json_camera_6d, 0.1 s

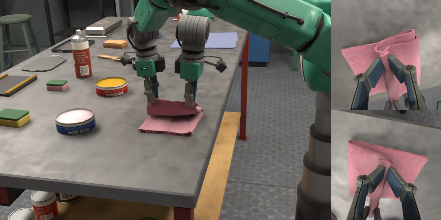R 73 -24 1202, -2 89 46, -30 44 -85, 5. L -37 -36 1244, 12 89 43, 29 -45 85, 9. Base. Camera 533, -5 -92 -40
{"right": {"position": [0.073, -0.024, 1.202], "rotation": [0.954, 0.155, -0.256, -0.299, 0.438, -0.848], "gripper": 0.005}, "left": {"position": [-0.037, -0.036, 1.244], "rotation": [-0.949, -0.027, 0.315, 0.293, -0.447, 0.845], "gripper": 0.009}, "base": [0.000, 0.000, 0.000]}

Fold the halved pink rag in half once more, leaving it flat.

{"right": {"position": [0.074, -0.024, 1.204], "rotation": [0.954, 0.156, -0.255, -0.298, 0.435, -0.850], "gripper": 0.000}, "left": {"position": [-0.036, -0.037, 1.245], "rotation": [-0.948, -0.029, 0.316, 0.295, -0.443, 0.846], "gripper": 0.005}, "base": [0.000, 0.000, 0.000]}
